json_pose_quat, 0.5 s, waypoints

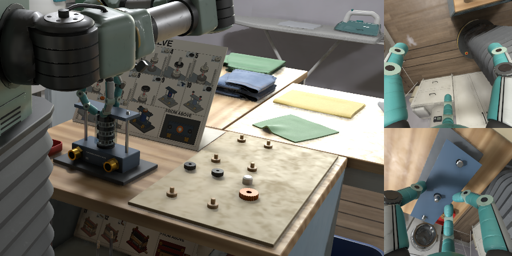R 498 -135 1009, 5 1 -100, -93 36 -4, 39, tips 0 -49 147, 11 11 142, -15 11 143. L 360 276 1176, 0 0 -100, 0 -100 0, 142, tips 0 82 147, 71 -41 147, -71 -41 147. Base. Camera -762 -519 1429, 94 12 -33, 15 -99 7
{"right": {"position": [0.498, -0.135, 1.009], "rotation": [0.023, -0.565, 0.825, -0.007], "gripper": 0.039, "thumb": [0.000, -0.049, 0.147], "index": [0.011, 0.011, 0.142], "middle": [-0.015, 0.011, 0.143]}, "left": {"position": [0.360, 0.276, 1.176], "rotation": [0.001, 1.000, 0.000, -0.001], "gripper": 0.142, "thumb": [0.000, 0.082, 0.147], "index": [0.071, -0.041, 0.147], "middle": [-0.071, -0.041, 0.147]}, "base": [0.000, 0.000, 0.000]}

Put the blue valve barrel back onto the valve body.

{"right": {"position": [0.497, -0.135, 1.004], "rotation": [0.021, -0.565, 0.825, -0.011], "gripper": 0.024, "thumb": [0.000, -0.025, 0.142], "index": [0.013, -0.004, 0.139], "middle": [-0.017, -0.001, 0.141]}}
